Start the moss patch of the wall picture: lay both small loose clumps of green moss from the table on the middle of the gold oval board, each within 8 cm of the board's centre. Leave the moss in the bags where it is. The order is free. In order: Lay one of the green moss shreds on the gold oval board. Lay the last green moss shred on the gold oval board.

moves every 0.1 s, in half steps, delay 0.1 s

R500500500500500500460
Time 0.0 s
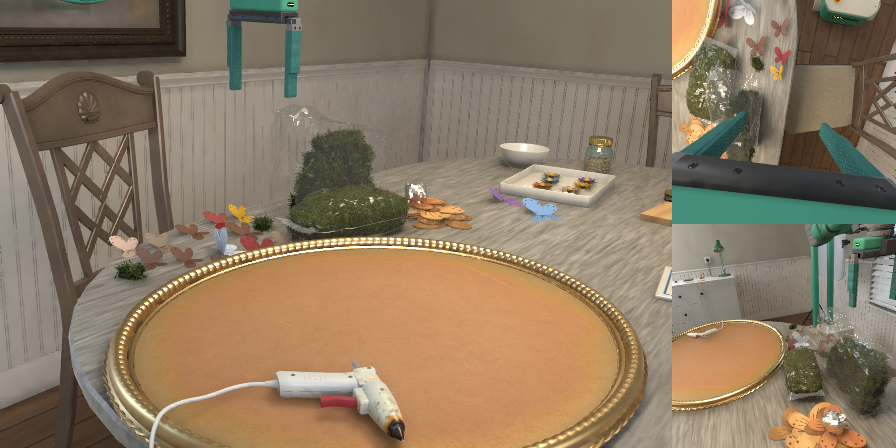C516 R467536596501600501419500559128e407485521

R498500497500500500460
R497498492502500499460
R493498483503498498460
R487498472505496496466
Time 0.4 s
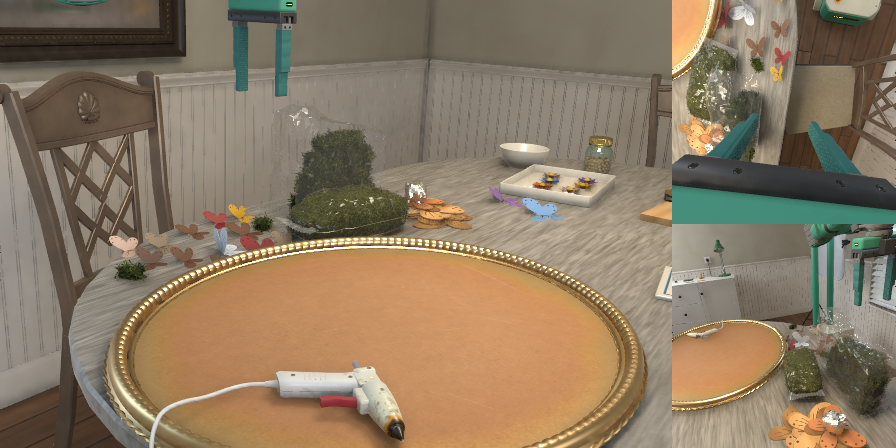C516 R466536594502600503419500559059e407486518

R484498462506496498500
R482500451508494497500
R482504441509492496500
R483506433511492495500e474526410
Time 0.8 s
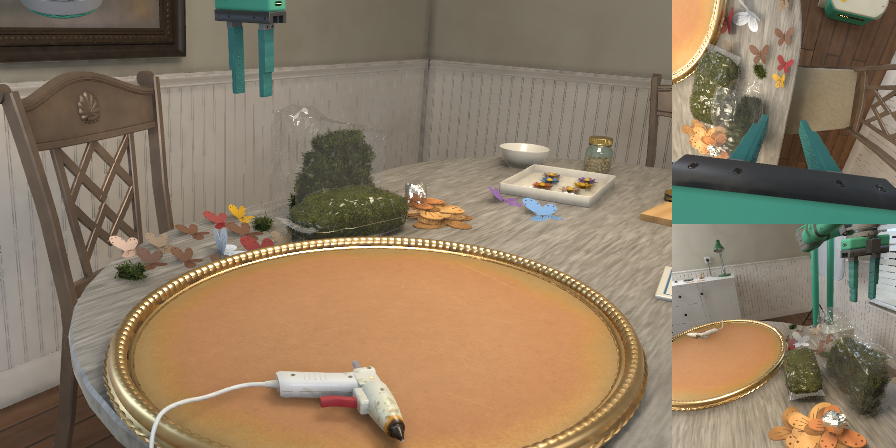C516 R462536584506599508416500555054e403491503

R487514428512492496500
R492520422514492495500
R498528420514492495500
R506536421512490493500e452542421
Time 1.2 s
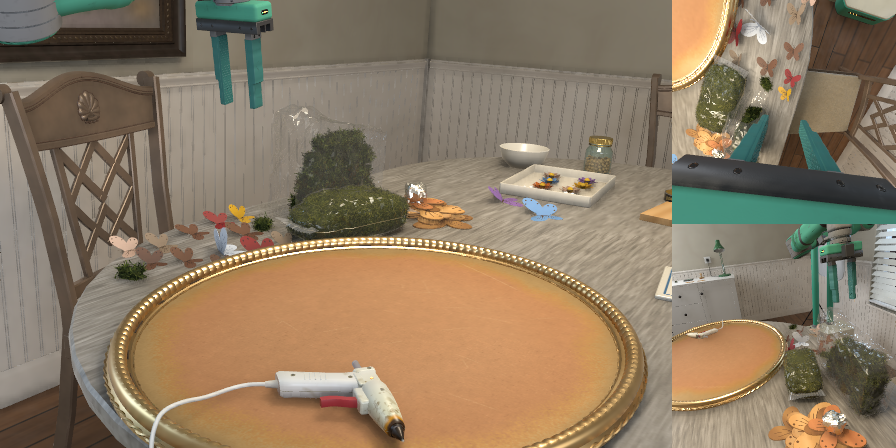C516 R460540567510598519413499550054e394500483

R514548428512490493500
R518556437512490493500
R522562452512492493500
R522566466512492493500
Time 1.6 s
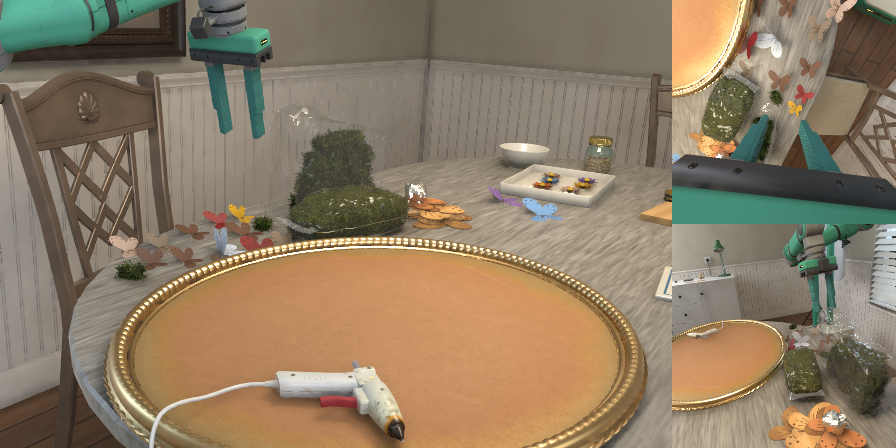C516 R464552553513595529410499543054e384511472

R521566482511492495500e473542490
R521562492508494494500
R517552503508496494500
R512542506506496495500
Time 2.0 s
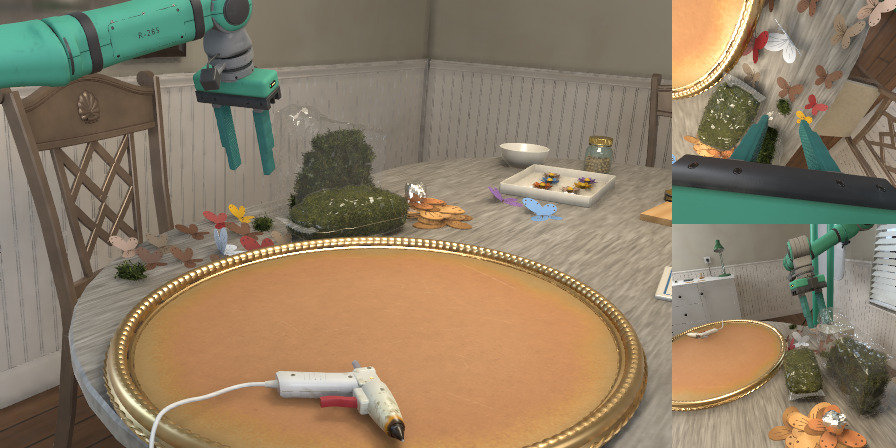C516 R468565551515592537408500538054e379519471

R508530507505496496500
R505518506
R504510505
hold
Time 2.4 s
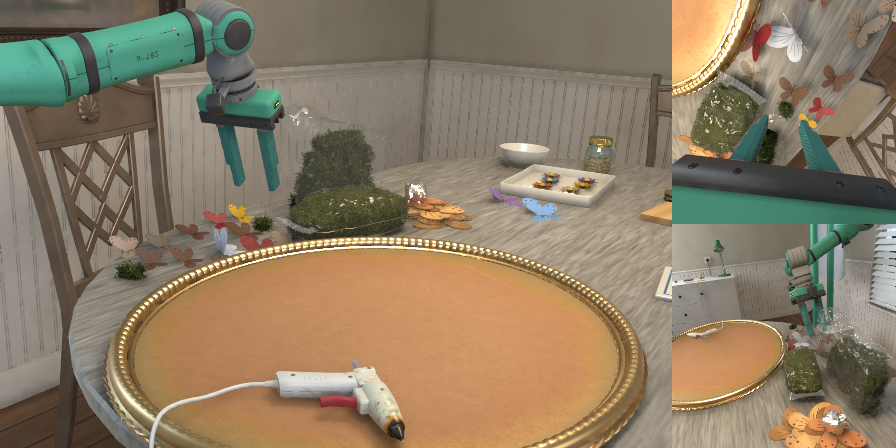C516 R469570552516591539407500536054e378522472

hold
hold
R500504503
R501510504
R502518509500498500500
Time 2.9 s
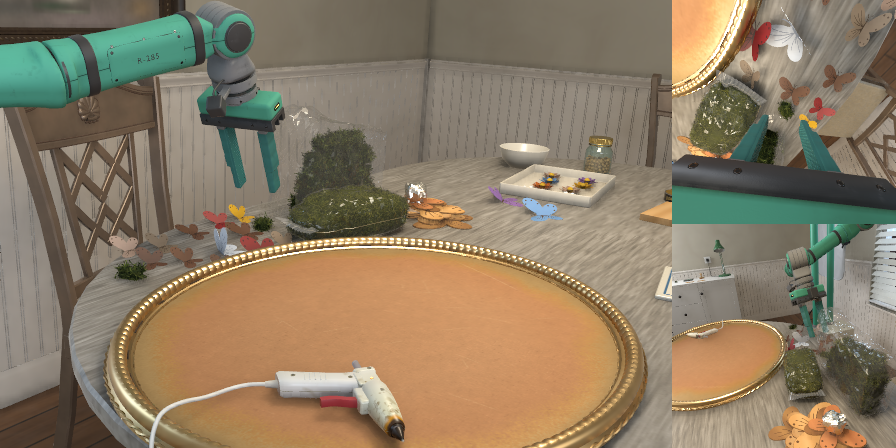C516 R469571552516591539407501537054e378523473

R503526510e503504508
R503534515500498500500
R505536516
R503538518498498501500
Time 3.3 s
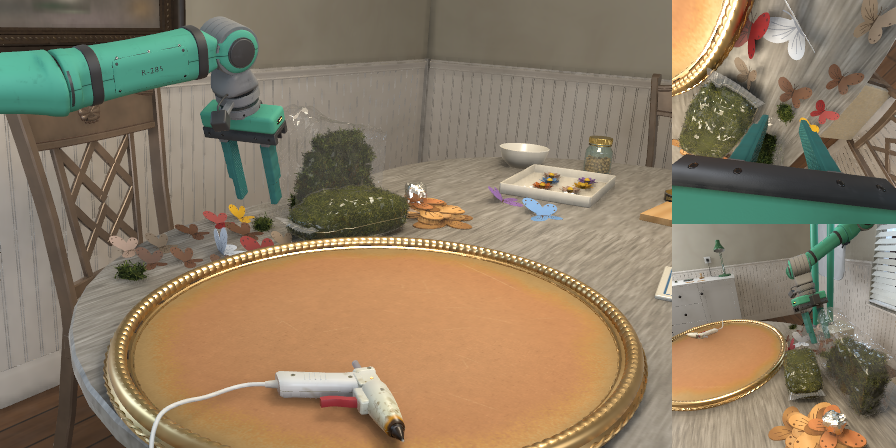C516 R470578556515591539406500535054e379525476

R502538516
R503536515499498498500
R504530512499498498500
R503520508
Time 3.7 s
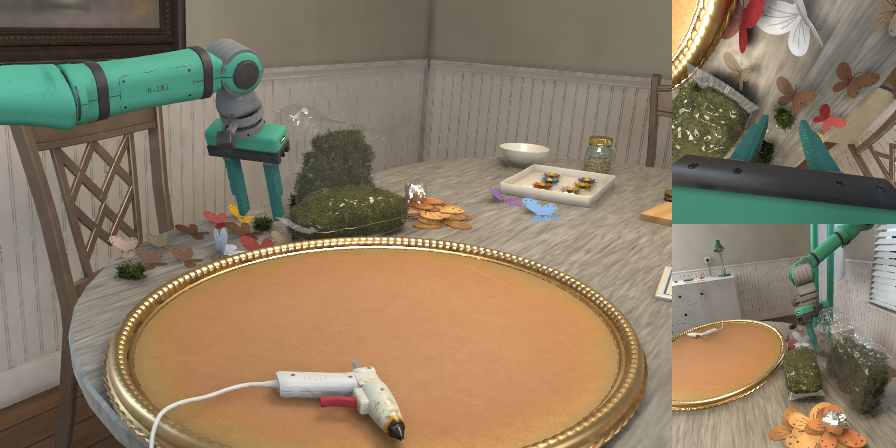C516 R471586559514591539406501533054e379528480

R502512506
hold
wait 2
R498502501
R500508503
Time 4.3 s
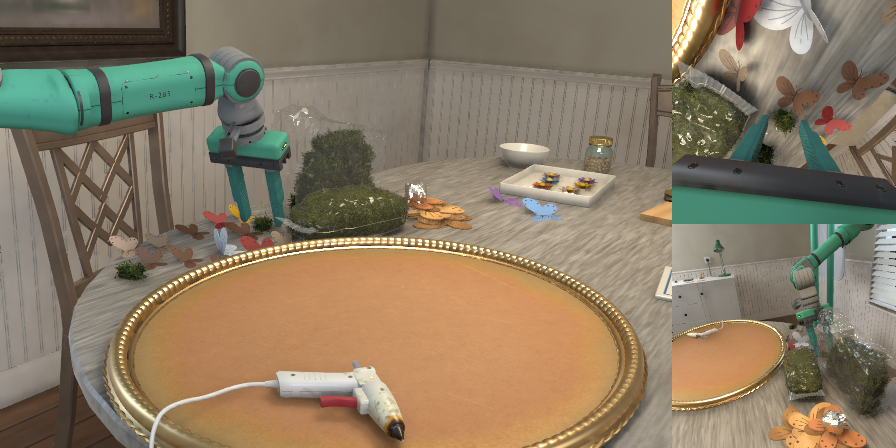C516 R471587559514591538406501533054e379528480

R501510504
R502510506
R502508503
hold
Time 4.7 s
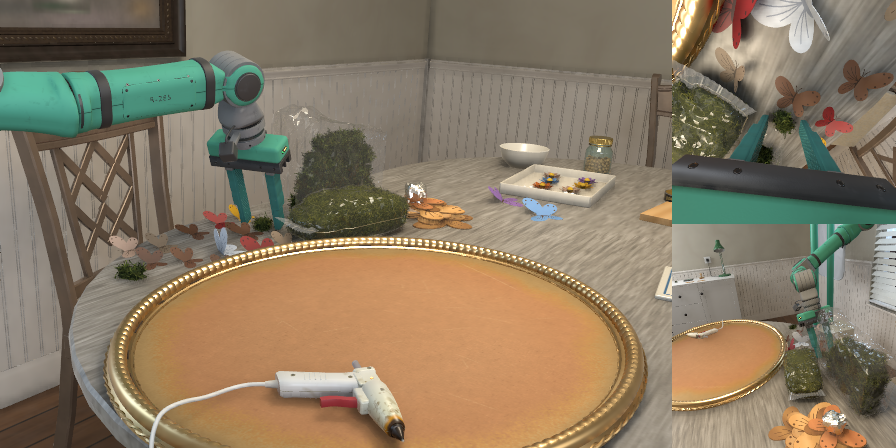C516 R471589560514591538406501533054e379529482

R500500500
hold
hold
R500500500500500500497
hold
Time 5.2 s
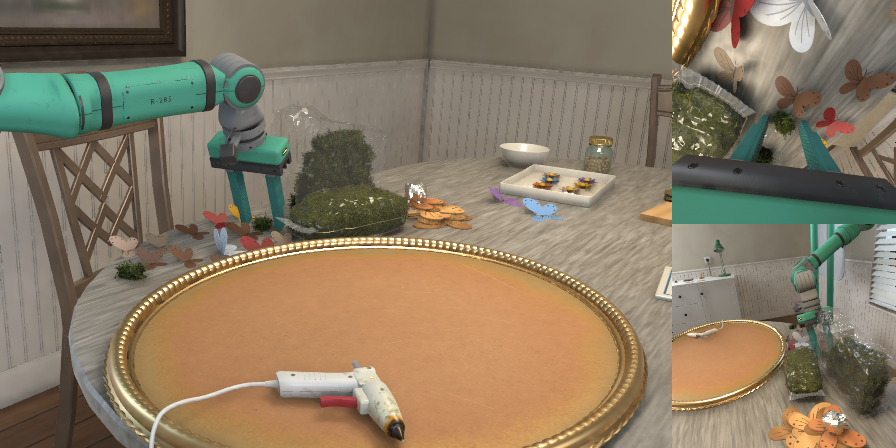C516 R471590560514591538406501533051e379529482

R500500500500500500497
hold
R500500500500500500497
hold
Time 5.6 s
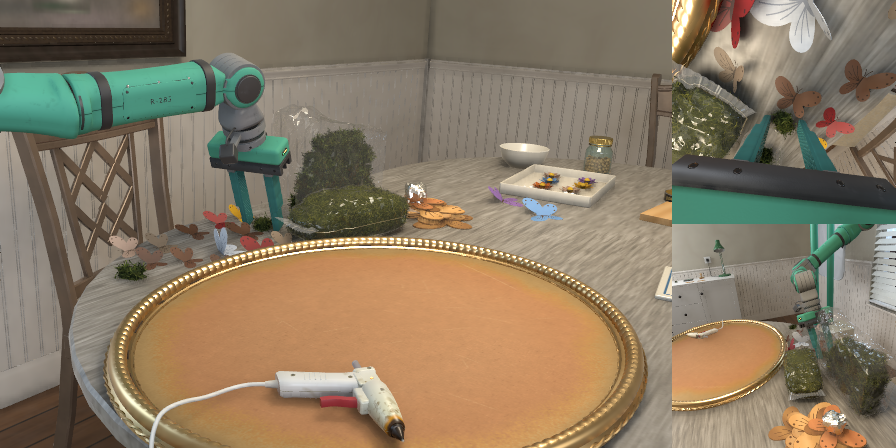C516 R471590560514591539406501533045e379529482

R500500500500500500497
hold
R500500500500500500497
hold
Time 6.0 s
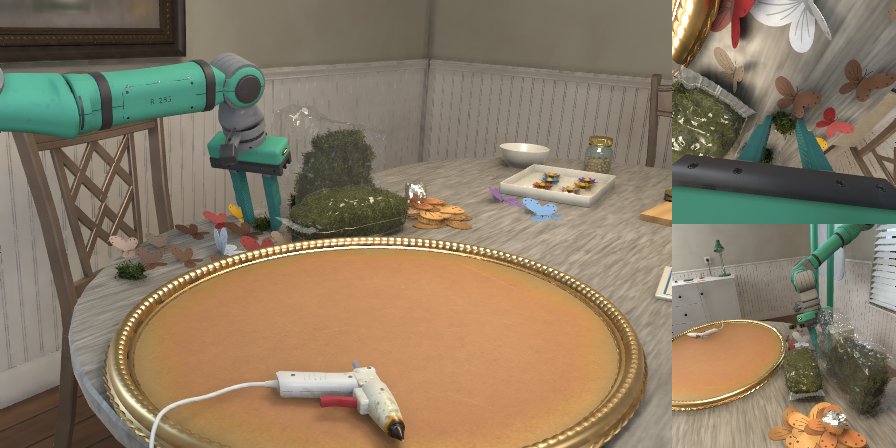C516 R471590560514591539406501533039e379529482

R500500500500500500497
hold
R500500500500500500497
hold
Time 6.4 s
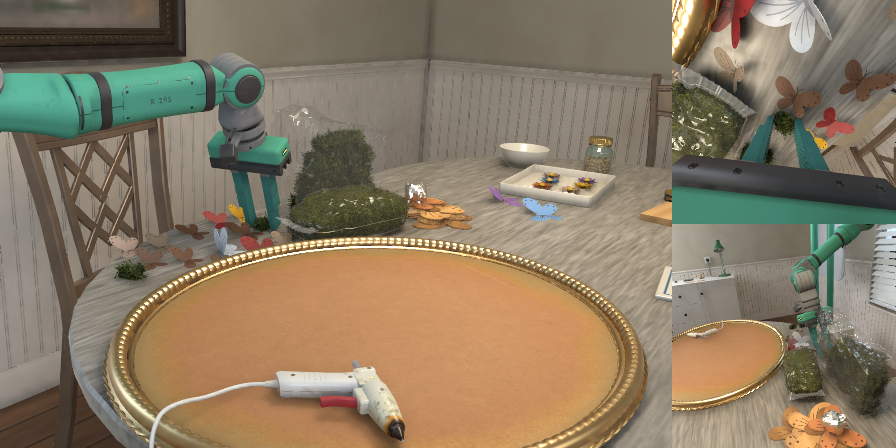C516 R471590560514591539406501533033e379529482

R500500500500500500497
hold
R500500500500500500497
hold
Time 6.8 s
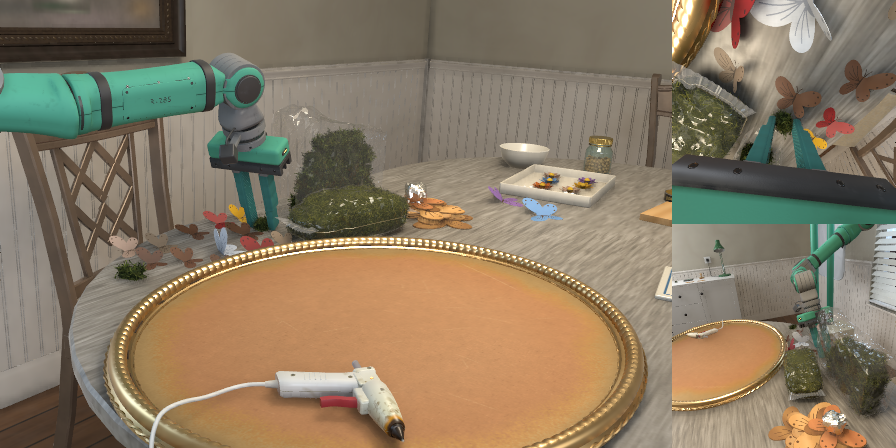C516 R471590560514591539406501533026e379529481

R500500500500500500497
hold
R500500500500500500497
hold
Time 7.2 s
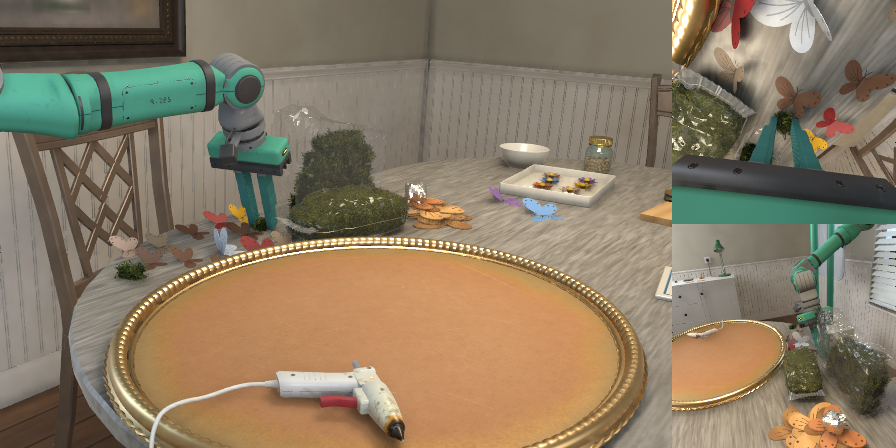C516 R471590560514591539406501533020e379529481

R500500500500500500497
hold
R500500500498500501497
hold
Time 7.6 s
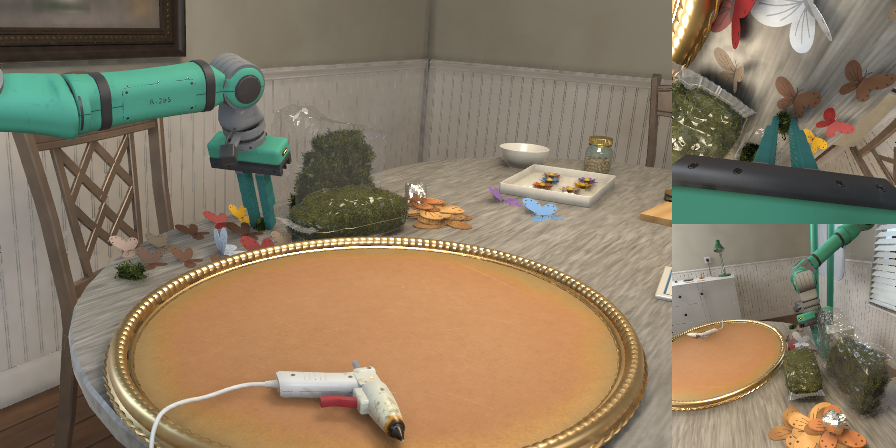C516 R471590560514591538406501533015e379529482

R500500500500500500497
hold
R500500503500500500497
hold
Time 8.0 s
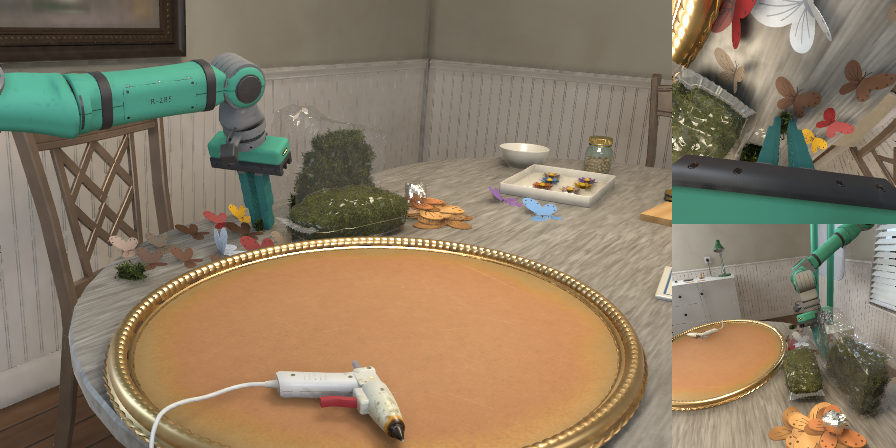C516 R471590560514591538406501533008e379529482

R500500500500500500497
hold
hold
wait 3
R500496500e501492494
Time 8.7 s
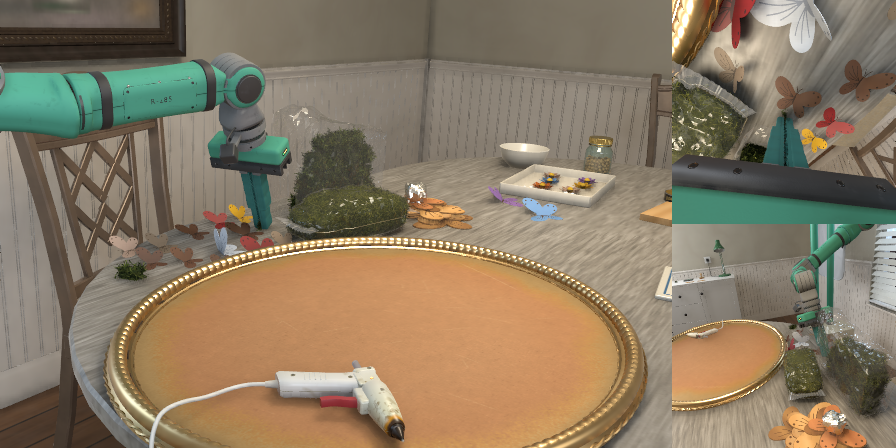C516 R471590560514591538406501533002e379529482

R499494498
R498488494
R497482492
R497474490
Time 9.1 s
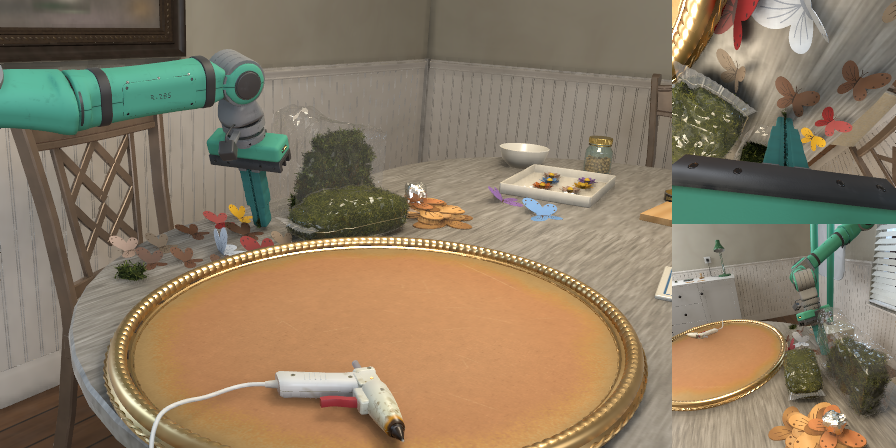C516 R471587559514591538406501533002e379528480

R496470488
R496464481500502500500
R499460476500504500500
R500456470500508500500
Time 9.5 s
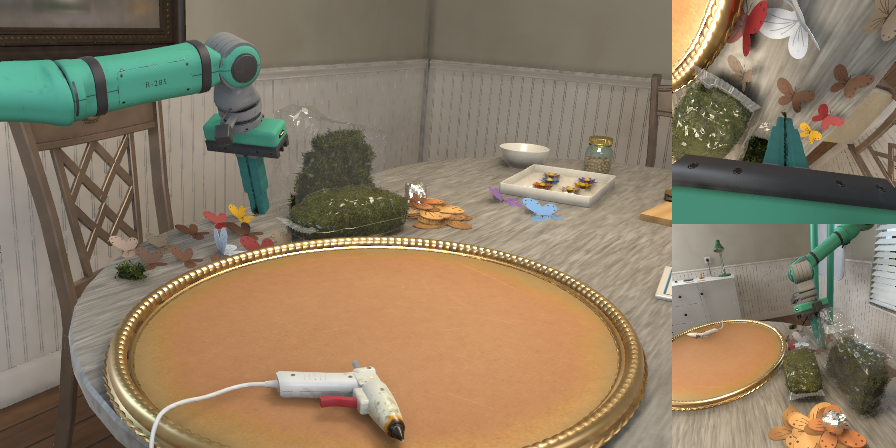C516 R470579555515591538406501535002e379526476

R501456464500510500500e493482470
R505454456500514500500
R509454448500518500500
R513458443502520499500
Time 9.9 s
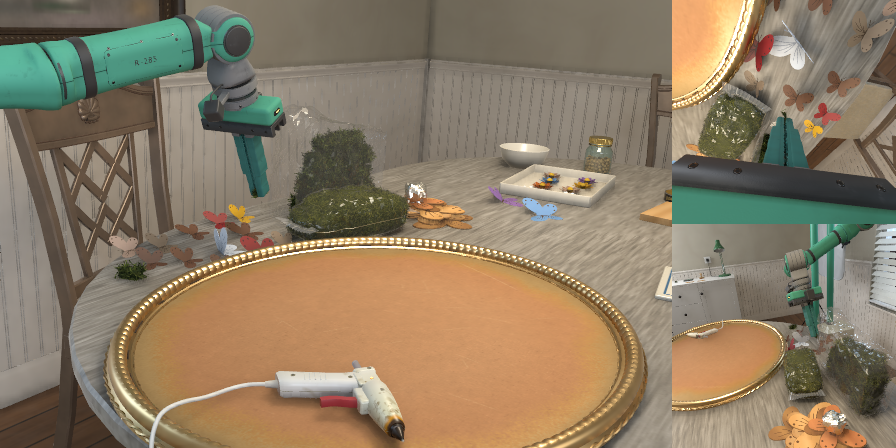C516 R471569546520591536411501545002e376522470

R519460439502522499500
R526464431502526499500e489482471
R530468426500528500500
R534474421500530500500
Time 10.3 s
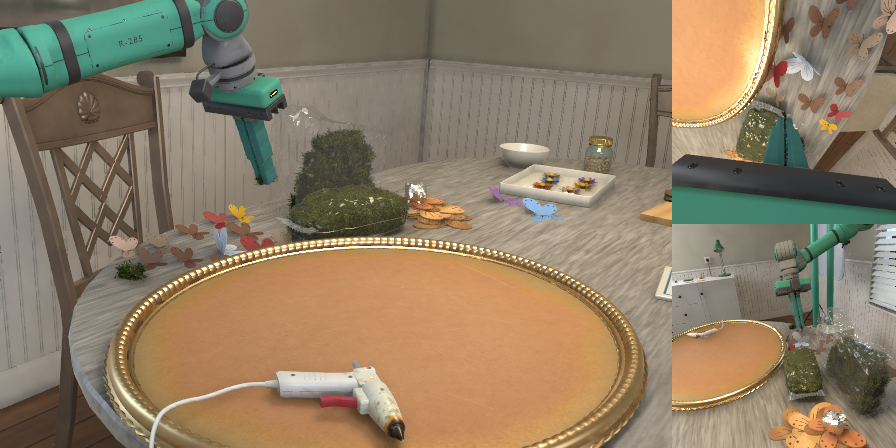C516 R476561530527591533421501561002e373519464

R538480423500532497500
R544484421500534497500e493488483
R545490420500536497500
R548496417500536497500
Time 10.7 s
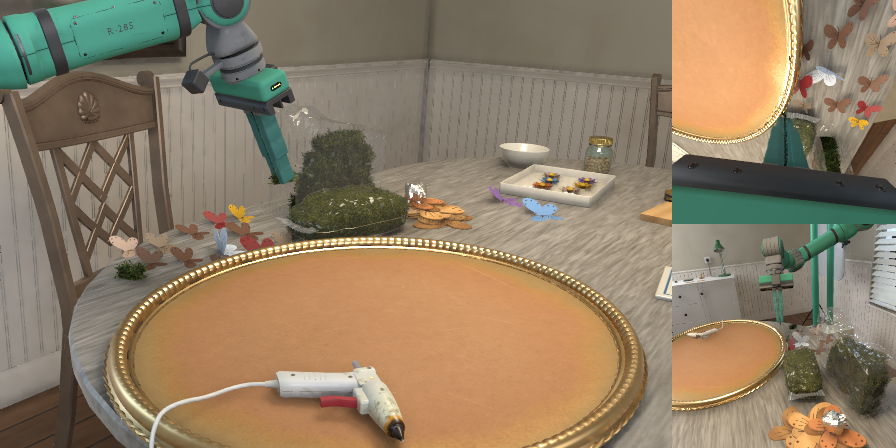C516 R485558512536590525439502579002e372516461

R551500418500538497500
R551504420500538497500e507486500
R550506423500538497500
R549510424500536497500
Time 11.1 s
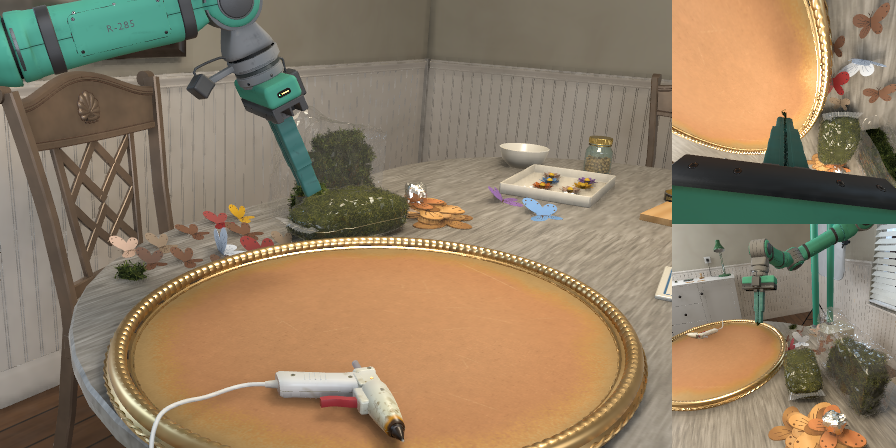C516 R495559494543589515464501593002e374514461

R549514429498536497500
R549516432498536497500
R545520437500534497500e520486517
R542524439500532497500
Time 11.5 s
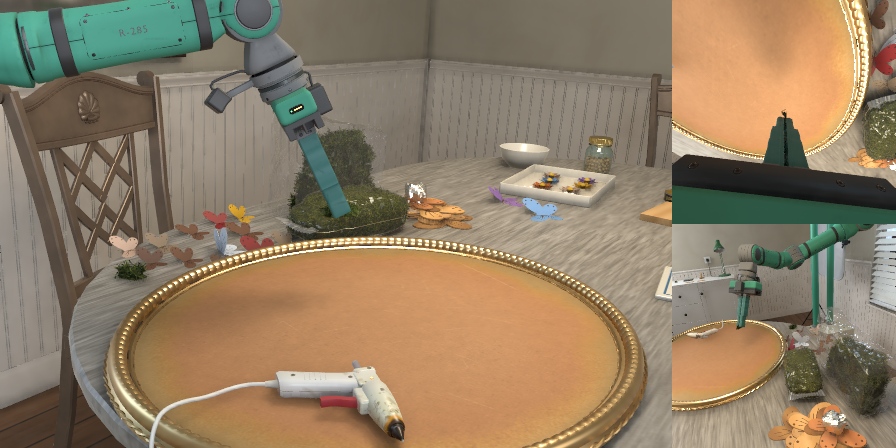C516 R505563479546589504490501599002e378512465

R540526446499532496500
R536528454498530497500
R531532457499526498500
R527532465499522498500
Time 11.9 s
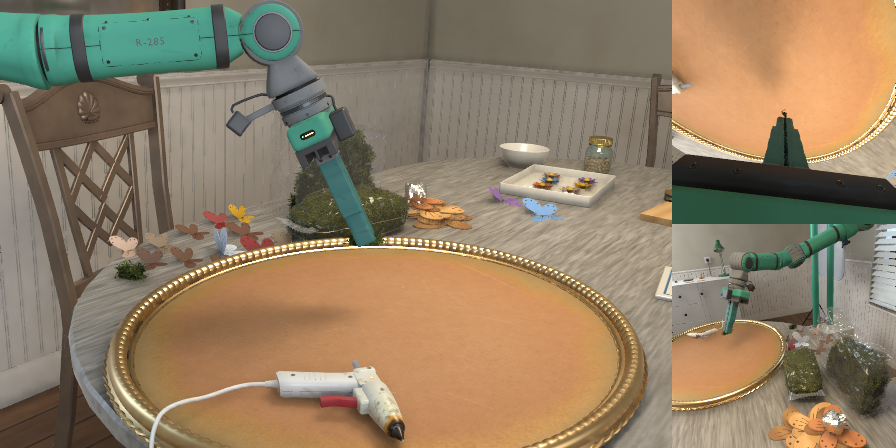C516 R513569468547588494512501599002e384510471

R523532471499520498500
R516532478499518498500
R511530485499514498500
R507526490499510498500
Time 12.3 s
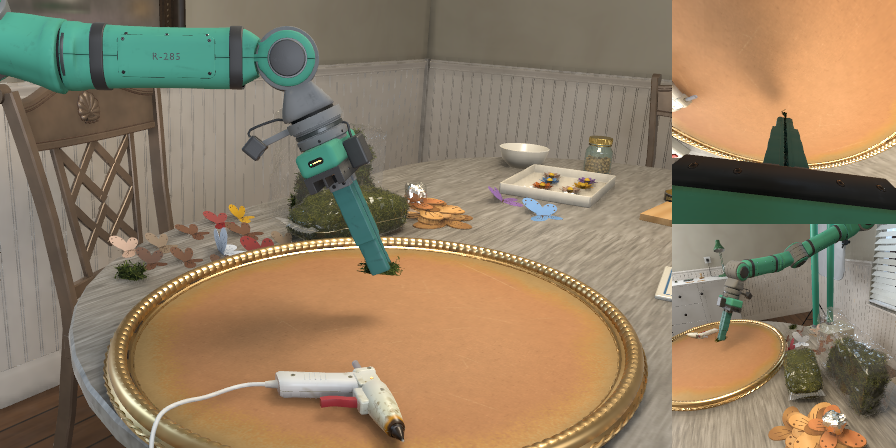C516 R516576462546588488525501597002e388509477

R504522495499506498500
R502514496499504498500
R502508499
hold
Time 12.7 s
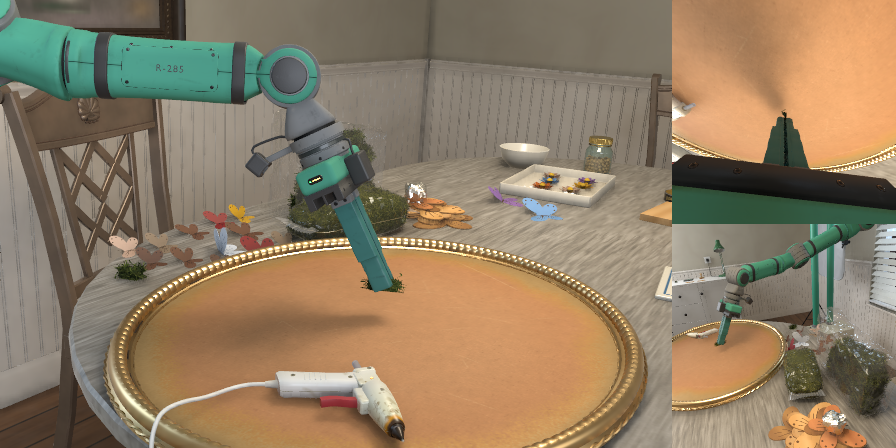C516 R517579461546587486528501596002e389510479

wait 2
R500502500
R500508500
R501510502
R501510502
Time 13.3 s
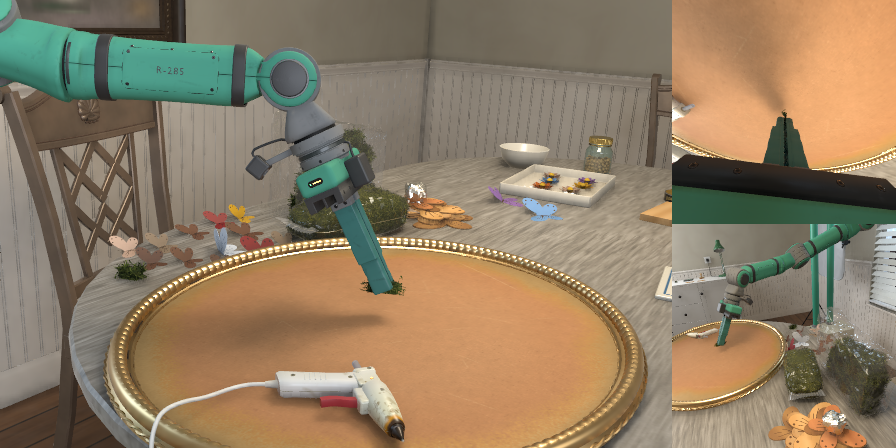C516 R517581461546587486528501596002e389510480

R500510500
R499510498
R500510500
R500510500
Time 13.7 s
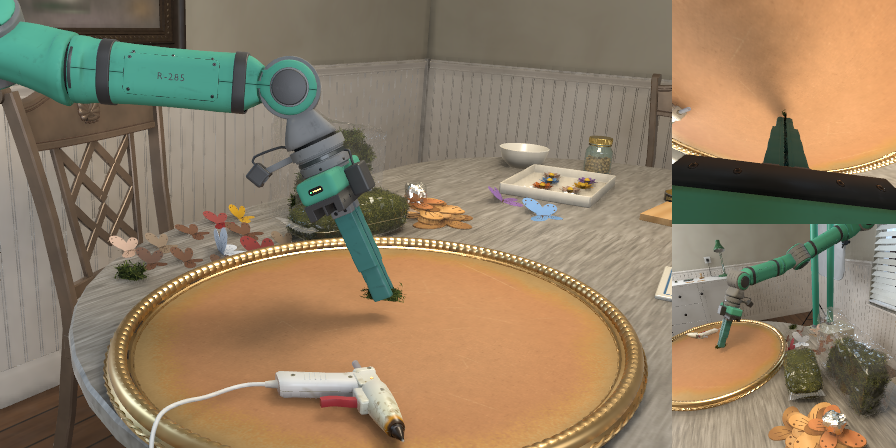C516 R517583461547587486528501596002e389511481

R500510500
R500510500
R500510503
R498510501
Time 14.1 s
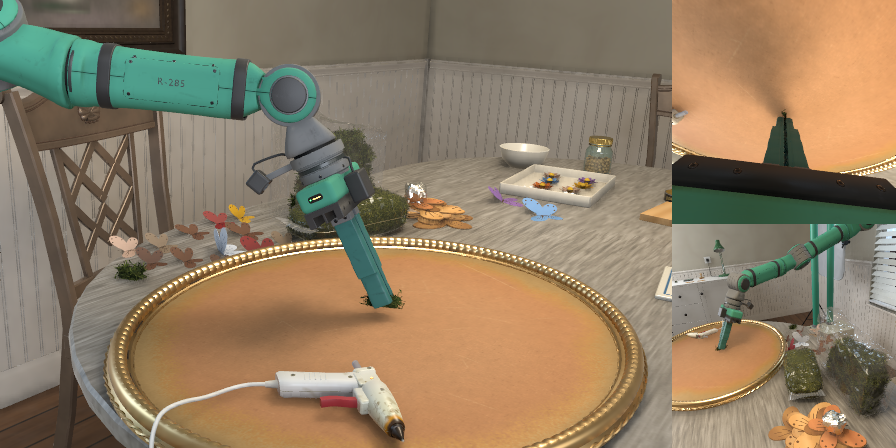C516 R517585461546587486528501596002e390511482

R500510500
R500510500
R500508500
hold
